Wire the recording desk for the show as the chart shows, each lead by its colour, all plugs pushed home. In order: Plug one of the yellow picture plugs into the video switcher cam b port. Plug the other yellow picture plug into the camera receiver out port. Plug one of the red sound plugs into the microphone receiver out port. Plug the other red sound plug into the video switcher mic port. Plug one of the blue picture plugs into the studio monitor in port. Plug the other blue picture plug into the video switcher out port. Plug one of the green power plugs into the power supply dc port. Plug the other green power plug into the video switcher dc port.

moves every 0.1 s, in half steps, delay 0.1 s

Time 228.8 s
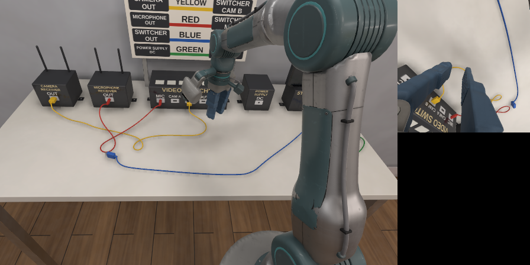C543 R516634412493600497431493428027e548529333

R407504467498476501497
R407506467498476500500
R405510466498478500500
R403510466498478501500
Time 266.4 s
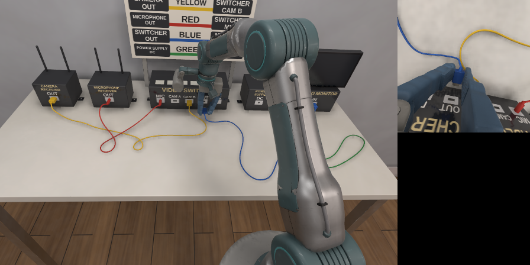C543 R511652441495600500400495496019e541547358

R502496509
R501496513
R499496514
R498494516502500500500
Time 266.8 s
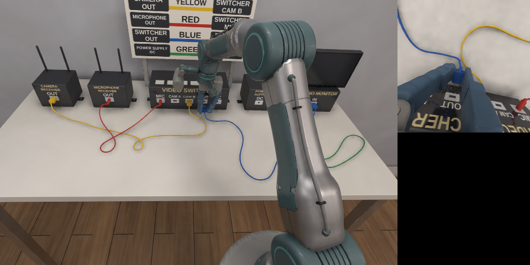C543 R511652443495600500400495496019e541549359

R500494516
R500496516
R501498515
R501496513
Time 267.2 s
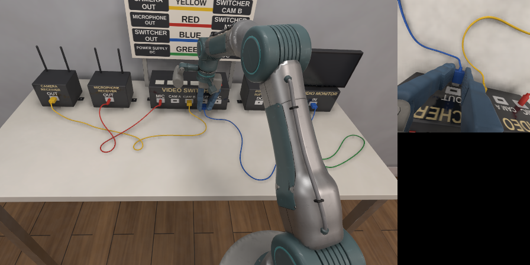C543 R511652447495600501400495496019e540551362

R502496509
R500498506
R501498504502500500500
hold
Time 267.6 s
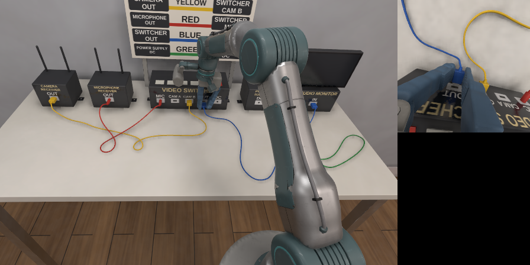C543 R511652449495600501400495496019e540553363

hold
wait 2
R502498499
R502496500
R504496501
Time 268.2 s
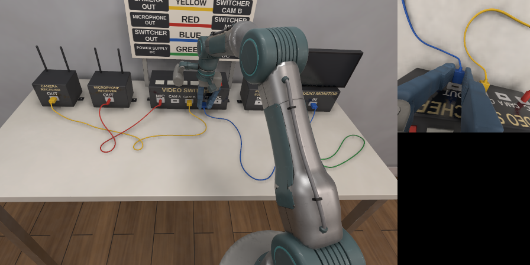C543 R511652450494600502400494496019e540553363

R502496500
R502496500
R501496502
R501498502
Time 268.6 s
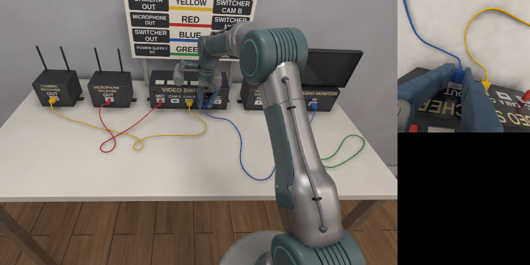C543 R511652450494600501400494496019e540553364

R501496496
hold
R501496496
hold
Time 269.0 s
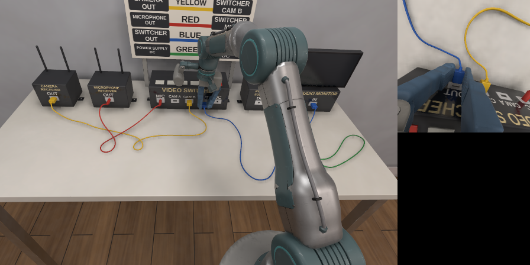C543 R511652450494600502400494496019e540553364

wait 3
R500496498
R499496498
hold
hold
R502496499
R502496500
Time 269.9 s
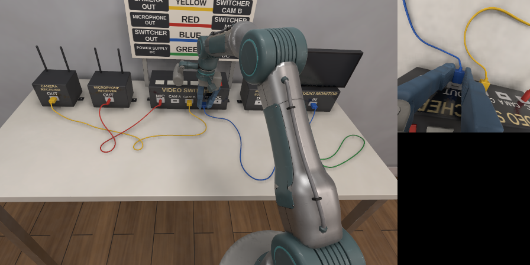C543 R511652450494600502400494496019e540554364

hold
R502496500
R502496500
R501496502
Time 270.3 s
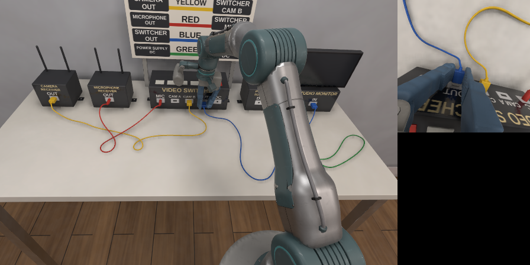C543 R511652451494600501400494496019e540554364

hold
R500496502
R501496502
R501496504
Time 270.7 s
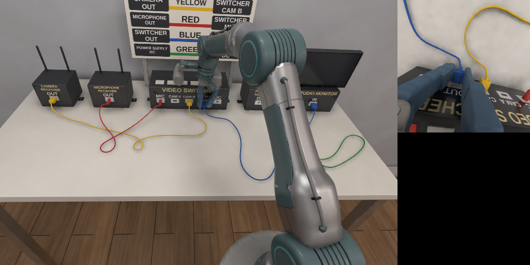C543 R511652451494600501400494496019e540554365

hold
R501496504
hold
R500494506
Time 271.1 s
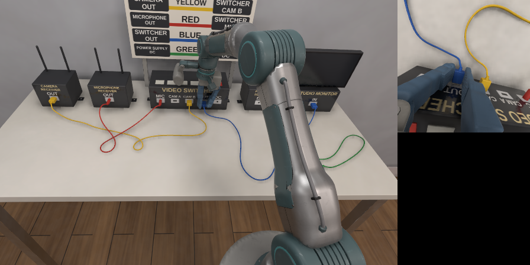C543 R511652451494600501400494496019e540555365

hold
R500494508
R500496508
R500496498500500500500
